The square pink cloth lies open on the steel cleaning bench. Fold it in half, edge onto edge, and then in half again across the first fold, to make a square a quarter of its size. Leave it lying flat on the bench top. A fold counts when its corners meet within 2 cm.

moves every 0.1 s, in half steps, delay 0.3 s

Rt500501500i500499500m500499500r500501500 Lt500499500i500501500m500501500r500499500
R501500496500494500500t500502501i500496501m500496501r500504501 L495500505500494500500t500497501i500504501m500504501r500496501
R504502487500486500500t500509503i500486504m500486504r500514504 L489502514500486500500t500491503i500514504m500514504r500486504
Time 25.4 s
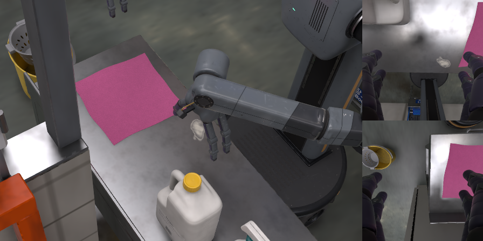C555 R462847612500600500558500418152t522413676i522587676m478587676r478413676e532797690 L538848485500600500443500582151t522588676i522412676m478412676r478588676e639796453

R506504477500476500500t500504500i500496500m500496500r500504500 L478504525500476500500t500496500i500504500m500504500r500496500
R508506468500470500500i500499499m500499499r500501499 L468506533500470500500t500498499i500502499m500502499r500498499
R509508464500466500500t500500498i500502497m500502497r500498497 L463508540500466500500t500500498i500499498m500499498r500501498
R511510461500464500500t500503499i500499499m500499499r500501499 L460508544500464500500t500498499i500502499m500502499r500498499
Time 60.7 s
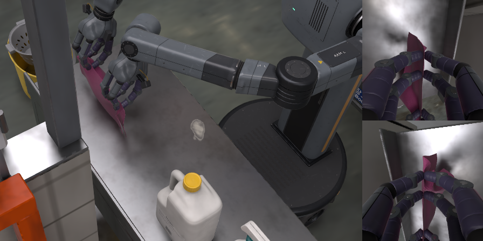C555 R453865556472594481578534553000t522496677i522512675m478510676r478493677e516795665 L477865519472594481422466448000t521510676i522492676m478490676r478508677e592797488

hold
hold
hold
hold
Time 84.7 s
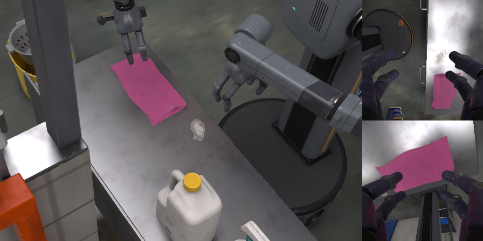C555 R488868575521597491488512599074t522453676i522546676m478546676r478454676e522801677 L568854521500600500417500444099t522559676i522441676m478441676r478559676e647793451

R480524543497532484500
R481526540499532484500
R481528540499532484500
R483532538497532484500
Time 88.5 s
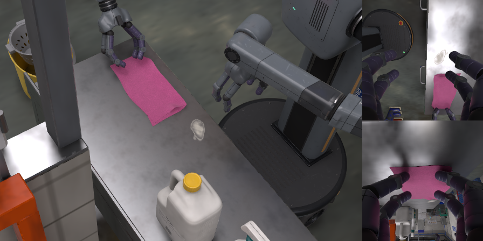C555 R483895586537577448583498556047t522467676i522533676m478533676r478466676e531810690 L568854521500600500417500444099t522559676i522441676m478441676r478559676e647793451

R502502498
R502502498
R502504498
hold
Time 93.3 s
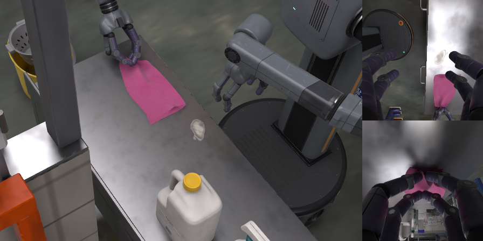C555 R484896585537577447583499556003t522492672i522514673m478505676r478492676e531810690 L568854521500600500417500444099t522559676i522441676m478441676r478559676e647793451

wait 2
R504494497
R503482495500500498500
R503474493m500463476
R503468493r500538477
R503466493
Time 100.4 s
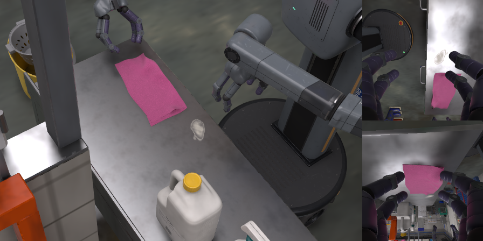C555 R479886595538576447583498556069t522456676i522544676m478544676r478456676e535808694 L568854522500600500417500444099t522559676i522441676m478441676r478559676e647793451

R544514494500514502500t500499500i500502500m500501500r500498500
R549520490500516502500
R544522485498516502500t500498500i500502500m500502500r500498500
R533524483498516502500
R524524485500516502500
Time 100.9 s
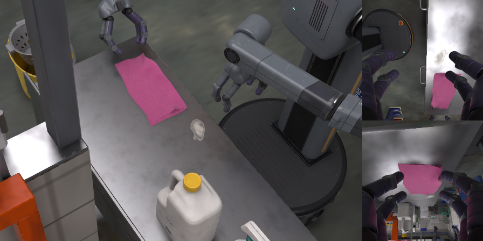C555 R485888594534577445586498551071t522455676i522545676m478545676r478455676e540807698 L567854521500600500417500444099t522559676i522441676m478441676r478559676e647793451

R508518488500510500500
R495514493
R488510492
R484506491
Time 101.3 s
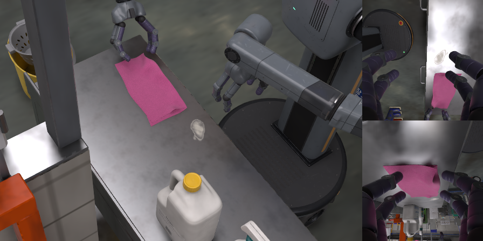C555 R491893590526577442591500540073t522454676i522546676m478546676r478454676e543806701 L568854521500600500417500444099t522559676i522441676m478441676r478559676e647793451

R480502490
R482500489
R491498494
hold
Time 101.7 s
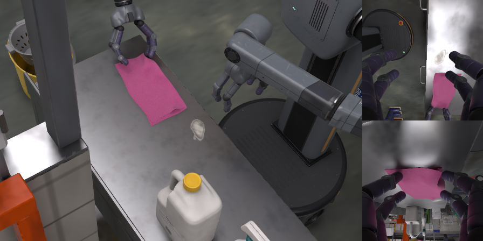C555 R488895588526577441592499540073t522454676i522546676m478546676r478454676e540807698 L568854521500600500417500444099t522559676i522441676m478441676r478559676e647793451

hold
R500500500
hold
R495502497
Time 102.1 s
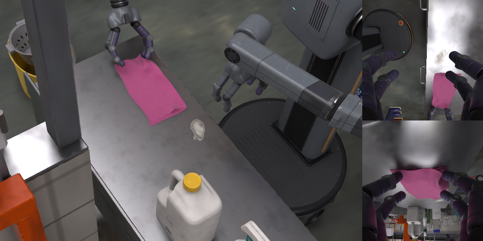C555 R487895587526577441592499540074t522454676i522546676m478546676r478454676e539808698 L568854521500600500417500444099t522559676i522441676m478441676r478559676e647793451

R493502495
R495502497
R498500498
hold
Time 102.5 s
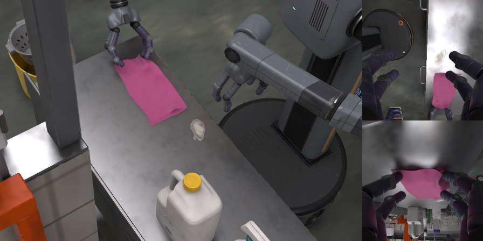C555 R486895586526577441592500540074t522454676i522546676m478546676r478454676e538808697 L568854521500600500417500444099t522559676i522441676m478441676r478559676e647793451

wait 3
R502502500
R502504498
R502504498
R501504496
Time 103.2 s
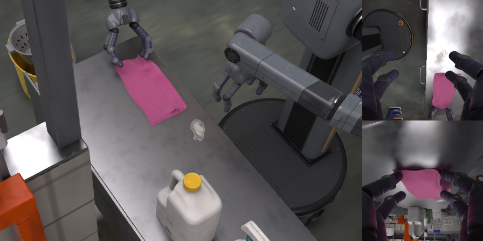C555 R485896586526577441592500540074t522454676i522546676m478546676r478454676e538808697 L568854521500600500417500444099t522559676i522441676m478441676r478559676e647793451

R503504495
hold
R502504498
hold
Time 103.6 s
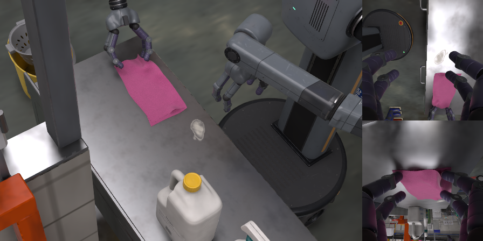C555 R486896586526577441592500540074t522454676i522546676m478546676r478454676e537809696 L568854521500600500417500444099t522559676i522441676m478441676r478559676e647793451

hold
Rt500498500i500502500m500502500r500498500
R500506498498496502500
R499506496498492502500t500496500i500505500m500504500r500496500
R499504494498492500500t500496500i500505501m500503500
R497504494500492500500t500496500i500507501m500504500r500496500
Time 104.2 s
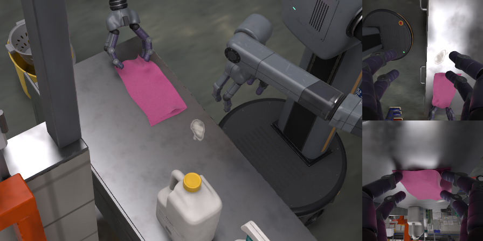C555 R486896585526577442591500540075t522453676i522547676m478547676r478453676e537809696 L568854521500600500417500444099t522559676i522441676m478441676r478559676e647793451

R497504496500492502500i500506501m500503500r500497500
R497504496498492502500t500497500i500508500m500504500r500496500
R497506496498494500500t500497500i500507500
R499506496500494500500t500496500i500508500m500504500r500496500
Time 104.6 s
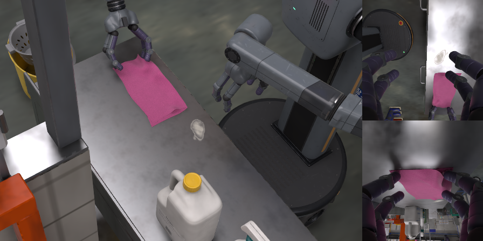C555 R485896584530577443589500546084t522448676i522551676m478551676r478449676e535810694 L568854521500600500417500444099t522559676i522441676m478441676r478559676e647793451

R499504494500494502500i500507500m500504500r500496500
R497504494500494502500t500496500i500507500m500504500r500496500
R499504496500494500500i500506500m500504500r500496500
R499504496498494500500t500496500i500506500m500504500r500496500
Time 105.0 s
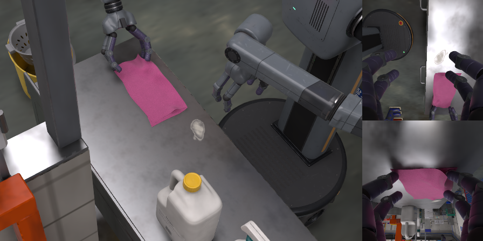C555 R485896583533577444586500550094t522445676i522558676m478555676r478445676e533811692 L568854521500600500417500444099t522559676i522441676m478441676r478559676e647793451

R499504494498494502500t500497500i500505500m500504500r500496500
R497504496500496502500t500496500i500505500m500504500r500496500
R497504496500496500500t500496500i500505500m500504500r500496500
R499506496500496500500m500504500r500496500
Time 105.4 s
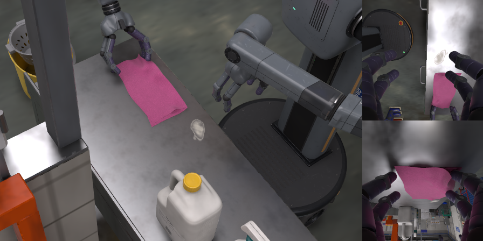C555 R484896582535576446584500554105t522440676i522564676m478559676r478441676e531811689 L568854521500600500417500444099t522559676i522441676m478441676r478559676e647793451

R499504494498496502500t500496500i500504500m500504500r500496500
R499504494498496502500t500496500m500504500r500496500
R499504496500496500500t500496500i500504501m500504500r500496500
R497504496500496500500
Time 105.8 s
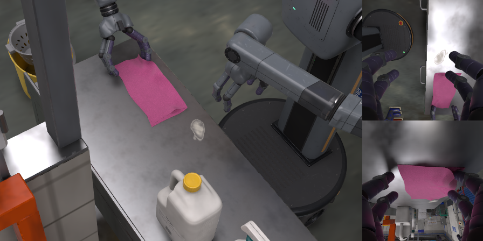C555 R484896581537577447582500557114t522436676i522569675m478564676r478436676e530812688 L568854521500600500417500444099t522559676i522441676m478441676r478559676e647793451

Ri500501501
Ri500499500
R502504500i500497500
Ri500496500
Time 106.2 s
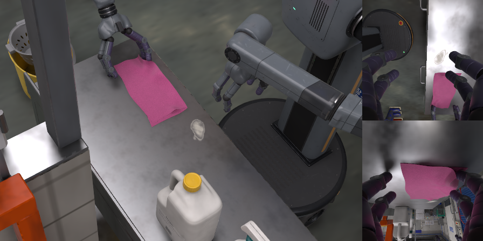C555 R483896580538577449580500559123t522432676i522573676m478568676r478432676e529813686 L568854521500600500417500444099t522559676i522441676m478441676r478559676e647793451

R502504500498500502500t500502500m500499500r500501500
R505500503495500505500t501500500i500499500m500501500
R510496508492502510500t500507501i500489502m500490501r500511501
R512496510492502512500t500516501i500474502m500476501r500525501
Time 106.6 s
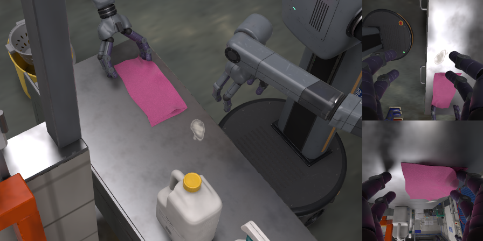C555 R483897580538577449580500559122t522431676i522572676m478568676r478432676e529813686 L568854522500600500417500444099t522559676i522441676m478441676r478559676e647793451

R512496508492502512500t500519500i500470501m500472499r500528499
R507498507490502510500t500523498i500463498m500468496r500532496
R505498507490502510500t500518497i500475496m500478495r500522495
R505498505t500488500i500519499m500520500r500479501
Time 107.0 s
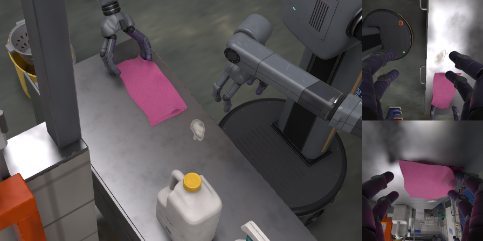C555 R485895581533577445581507559096t522443677i522558677m478553677r478449677e533811692 L568854522500600500417500444099t522559676i522441676m478441676r478559676e647793451

R507500505t500495501i500513501m500514502r500485502
R507500505t500490501i500517501m500519502r500480502
R507502505t500499500i500505500m500504500r500495500
R505504503t500496500i500508500m500505500r500495500
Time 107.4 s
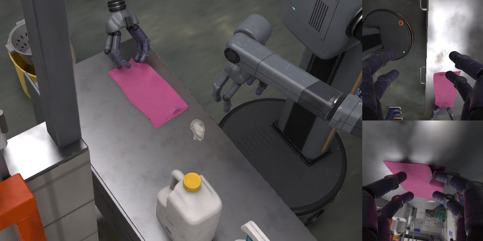C555 R486895582528576441581514557072t522452676i522543676m478542676r478459676e536809695 L568854521500600500417500444099t522559676i522441676m478441676r478559676e647793451

R505504503t500501500i500504500m500500499r500501500
R505504505m500499500r500501500
R505504505t500504500i500498500m500496500r500504500
R505504505i500495500m500495500r500505499
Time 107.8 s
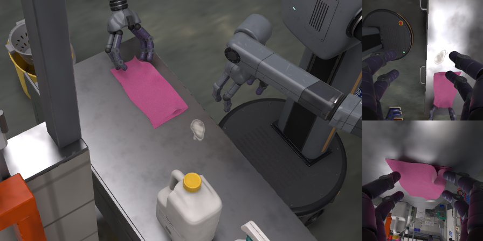C555 R487894583528576441581514557082t522449676i522550676m478551676r478449676e537809696 L568854521500600500417500444099t522559676i522441676m478441676r478559676e647793451

R507504505t500509499i500486499m500486499r500513499
R507504505t500517497i500475496m500475496r500524496
R505504503t500520496i500473494m500473494r500527494
R505502503t500498501i500505502m500505501r500496501
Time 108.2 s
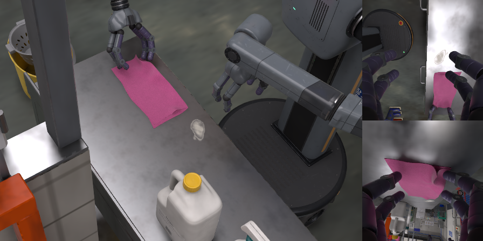C555 R489895584528576441581514557075t522453676i522546675m478546676r478454676e538808697 L568854521500600500417500444099t522559676i522441676m478441676r478559676e647793451

R505500503t500494503i500512504m500512504r500489504
R505500503r500487504
R505502505t500502500i500505502m500501501r500499501
R507504505
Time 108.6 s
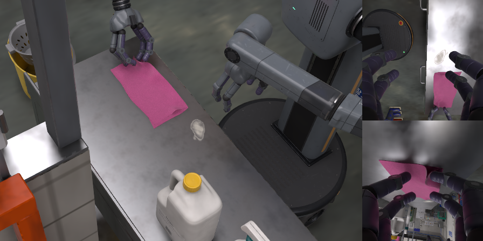C555 R490895585528576441581514557045t522465675i522529674m478530674r478470674e539808697 L568854521500600500417500444099t522559676i522441676m478441676r478559676e647793451

R507504505t500505500i500500501m500495500r500505500
R507504505t500503499i500497500m500495499r500505499
R507506505t500509498i500489498m500487497r500513497
Rt500502500i500500501m500498500r500502500
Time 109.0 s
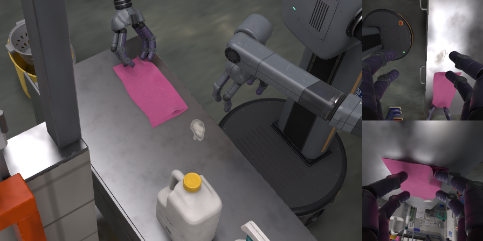C555 R491895586528576441581514557050t522464676i522533675m478536676r478464676e539808698 L568854521500600500417500444099t522559676i522441676m478441676r478559676e647793451

R505504503t500507499i500492499m500490498r500510498
R505502505t500500501i500501501m500500501r500500501
R507504505t500502500i500498500m500497500r500504500
R505502503t500509498i500488497m500487497r500513497
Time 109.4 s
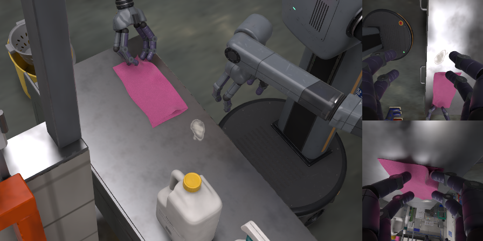C555 R492895586528576441581514557036t522470675i522526674m478528675r478472675e540807699 L568854521500600500417500444099t522559676i522441676m478441676r478559676e647793451

R505502503t500503501i500499502m500497501r500503501
R505502503t500502501m500499501r500501501
R507502503t500501501i500502502m500501502r500499502
R507502505t500504500i500501502
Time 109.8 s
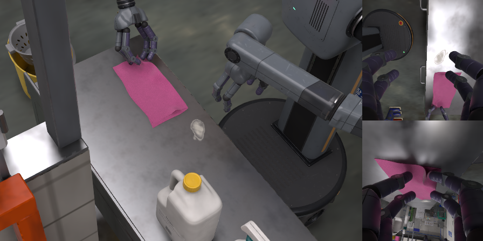C555 R493896587528576441581514557026t522475675i522520673m478522674r478478674e541807700 L568854521500600500417500444099t522559676i522441676m478441676r478559676e647793451

R507504505t500504501i500499502m500496501r500504501
R507504503t500504500i500499501m500496500r500504500
R507504503t500505500i500498501m500495500r500505500
R505504505t500505500i500499502m500495500r500504500
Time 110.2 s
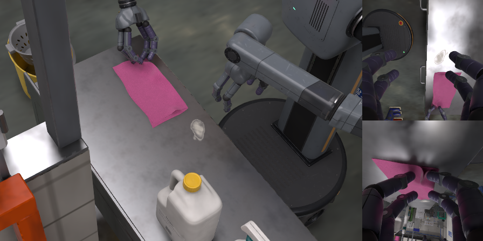C555 R494896588528576441581515557018t522479676i522516675m478519676r478481676e542806701 L568854521500600500417500444099t522559676i522441676m478441676r478559676e647793451

R505504505t500505500i500499502m500495500r500505500
R505504503t500505500i500498502m500495500r500505500
R505504503t500505500i500498501m500495500r500505500
Rt500505500i500497501m500495500r500505500
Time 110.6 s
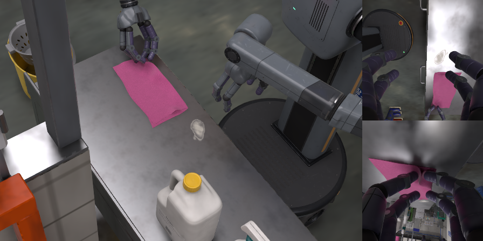C555 R495896589528576441581515557006t522485676i522511675m478514676r478486676e543806701 L568854521500600500417500444099t522559676i522441676m478441676r478559676e647793451

R502504500t500502500i500497501m500495500r500505500
Rt500501499i500496501m500494500r500506500
Ri500501500m500494499r500507499
Rt500511496i500490496m500489495r500511495
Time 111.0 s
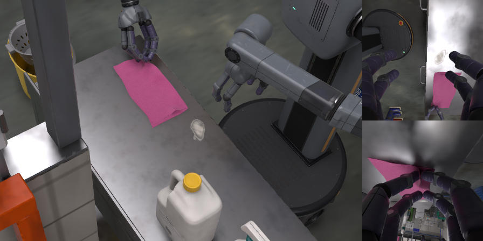C555 R496896590528576441581515557002t522488677i522508676m478509676r478491676e543806702 L568854521500600500417500444099t522559676i522441676m478441676r478559676e647793451

Rt500521491i500478488m500476486r500524486
Rt500528486i500467480m500465477r500535477
R500502500t500529485i500465479m500464477r500536477
R499488496501500496500m500465478
R497474493505500493500r500535478
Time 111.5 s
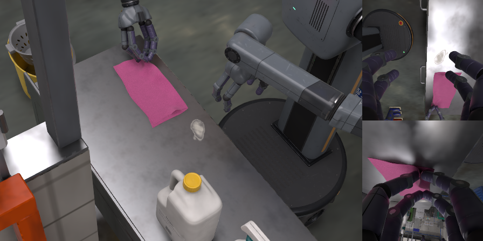C555 R496896589528576441581515557000t522488677i522507675m478506676r478494676e543806702 L568854521500600500417500444099t522559676i522441676m478441676r478559676e647793451

R496464491507500493500
R500460490506500491500
R502458487506500491500t500528485
R504462487506500491500
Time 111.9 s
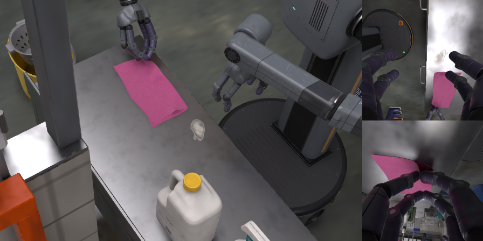C555 R496891588531576443581510557000t522488677i522507675m478506676r478494676e542806701 L568854521500600500417500444099t522559676i522441676m478441676r478559676e647793451

R506470489504500491500
R504480491503500493500
R503488495
hold
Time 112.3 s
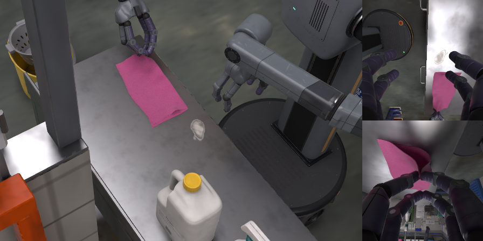C555 R496883586536576446582502557000t522488677i522507675m478506676r478494676e540806699 L568854521500600500417500444099t522559676i522441676m478441676r478559676e647793451

hold
hold
hold
hold
R500500500
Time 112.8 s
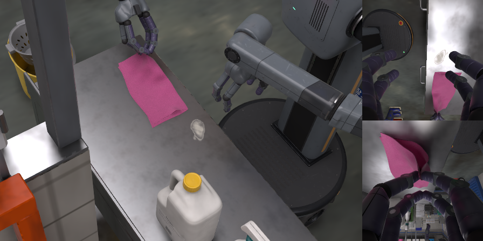C555 R497882585537576447582500557000t522488677i522507675m478506676r478494676e540806699 L568854521500600500417500444099t522559676i522441676m478441676r478559676e647793451

hold
hold
hold
hold
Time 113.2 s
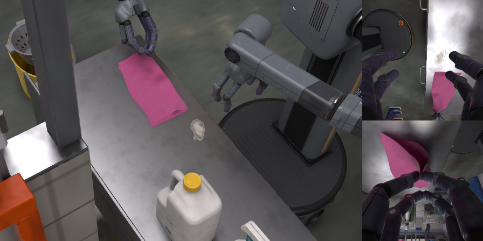C555 R497882585537576447582500557000t522488677i522507675m478506676r478494676e540806699 L568854521500600500417500444099t522559676i522441676m478441676r478559676e647793451

hold
hold
hold
hold
R500500500502500500500
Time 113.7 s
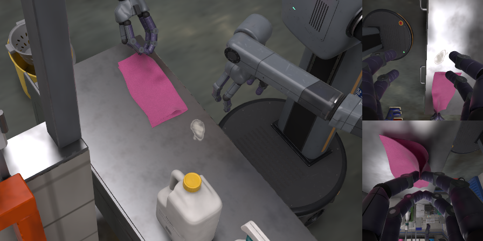C555 R497882585537576447582500557000t522488677i522507675m478506676r478494676e540806699 L568854521500600500417500444099t522559676i522441676m478441676r478559676e647793451

hold
R500502500
R497512507
R494522513
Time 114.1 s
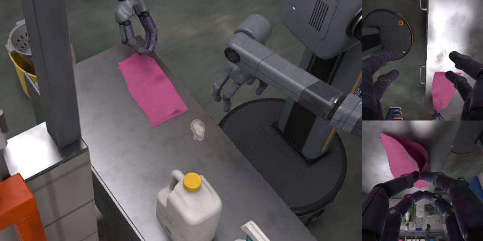C555 R497882585537576447582500557000t522488677i522507675m478506676r478494676e540806699 L568854521500600500417500444099t522559676i522441676m478441676r478559676e647793451

R495528515
R496528513
R498526511
R499520506
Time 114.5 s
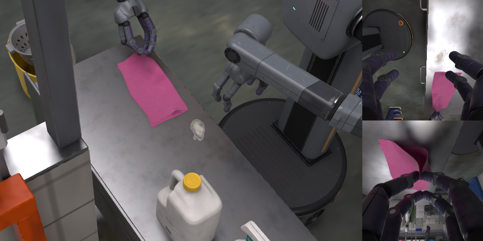C555 R496886588537576447582500557000t522488677i522507675m478506676r478494676e540807699 L568854521500600500417500444099t522559676i522441676m478441676r478559676e647793451

R501510504502498502500
hold
R500500500500500500500
hold
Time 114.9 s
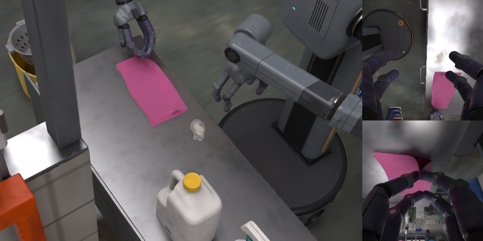C555 R495890589537577448582500558000t522488677i522507675m478506676r478494676e539807698 L568854521500600500417500444099t522559676i522441676m478441676r478559676e647793451

hold
hold
R511490502
R518484507i500466479m500466478r500534478
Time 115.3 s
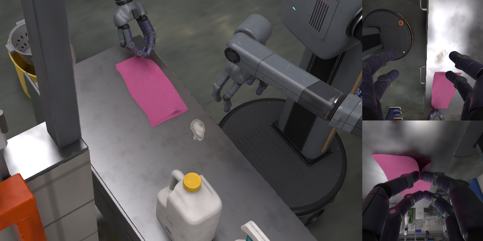C555 R495890589537577448582500558000t522488677i522507675m478506676r478494676e539807698 L568854521500600500417500444099t522559676i522441676m478441676r478559676e647793451

R513488506t500520489i500476486m500476485r500524485
Rt500504496i500497496m500497495r500503495
Rt500493499i500512500m500512500r500488500
R500500500t500491500i500514501m500514501r500486501
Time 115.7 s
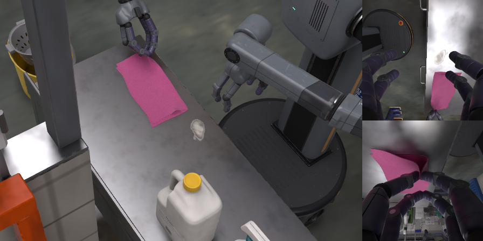C555 R498888590537577448582500558000t522488677i522507675m478506676r478494676e541806700 L568854521500600500417500444099t522559676i522441676m478441676r478559676e647793451

Rt500490501i500514502
Rt500496501i500506501m500506501
Ri500501500
Rt500498500i500502500m500503500r500497500
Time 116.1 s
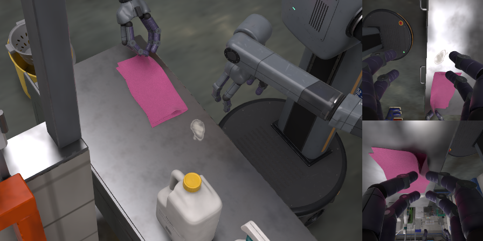C555 R498888590537577448582500558021t522480676i522520676m478519676r478481676e541806700 L567854521500600500417500444099t522559676i522441676m478441676r478559676e647793451

R505506505m500503500r500497500
R514510510t500497500i500503500m500504500r500496500
R519512515t500496500i500504500m500504500r500496500
R519512515m500504500r500496500
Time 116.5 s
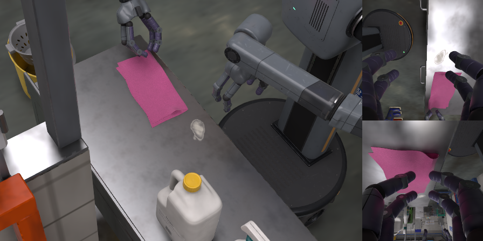C555 R498889591537577448582500558027t522477676i522523676m478522676r478478676e542806700 L568854521500600500417500444099t522559676i522441676m478441676r478559676e647793451

R516510509t500496500i500504500m500504500r500496500
R509506506
hold
hold
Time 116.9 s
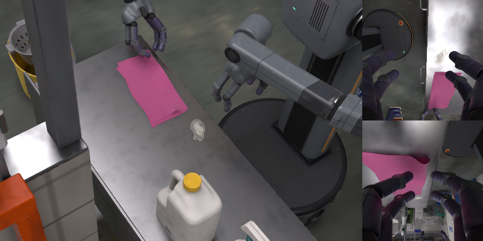C555 R502891593537577448582500558035t522473676i522527676m478527676r478473676e544805702 L568854522500600500417500444099t522559676i522441676m478441676r478559676e647793451

hold
R476492492498500502500
R448486486497500505500
R431484481497500505500
R426490476496500503500
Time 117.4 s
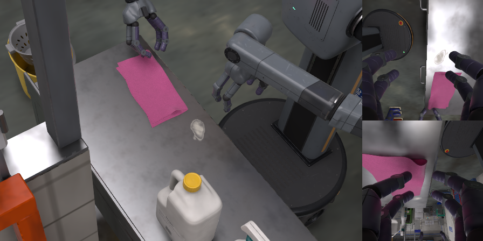C555 R502891594537577448582500558038t522471676i522528676m478528676r478472676e544805702 L568854521500600500417500444099t522559676i522441676m478441676r478559676e647793451

R424502468497500505500
R430512465497502507500
R442520464497502507500e463516458
R454522470497500505500e470510463
